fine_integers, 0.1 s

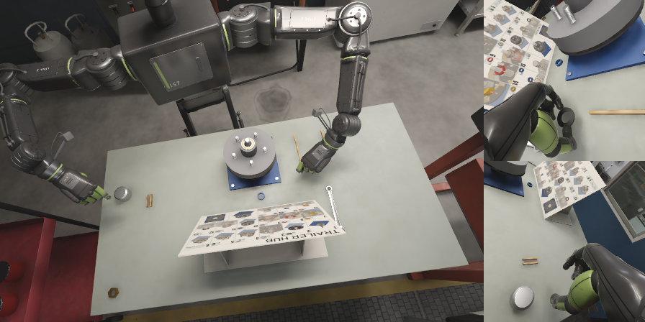R 324 -398 1015, 1 -1 -100, 76 65 0, 32, tips 15 14 124, 15 79 125, 6 44 74, -10 41 65, -21 39 60. L 425 314 886, 0 0 -100, -34 94 0, 18, tips 17 -25 107, 17 -70 107, 6 -45 64, -10 -42 57, -22 -41 52. Base. Camera 714 67 1761, -41 2 -91, 29 95 -11
32450,-39832,101510,13119,28354,-90,3192,1533,1433,12425,1489,7897,12499,618,4353,7402,-1004,4068,6536,-2122,3866,5973,42547,31390,88605,-5382,30914,41,1763,1715,-2451,10663,1741,-6962,10738,650,-4466,6448,-1011,-4231,5729,-2164,-4106,5215,0,0,0

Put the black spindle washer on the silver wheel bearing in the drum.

32471,-39817,101513,13117,28352,-84,3151,1528,1441,12426,1493,7846,12503,620,4354,7411,-1009,4070,6498,-2090,3869,5973,41816,29834,92393,-4776,31017,22,268,1716,-3051,10462,1840,-6363,10538,650,-4466,6347,-1020,-4250,5702,-2164,-4206,5115,3,-6,0
